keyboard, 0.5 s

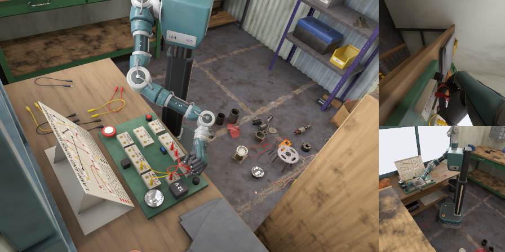R 121 957 615, -66 61 -45, 56 -1 -83, 0, tips 15 35 105, 19 55 108, 6 45 63, -10 43 56, -22 42 51. Base. Camera 1791, 10 74 67, 99 -14 0

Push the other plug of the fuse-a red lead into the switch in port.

> r6
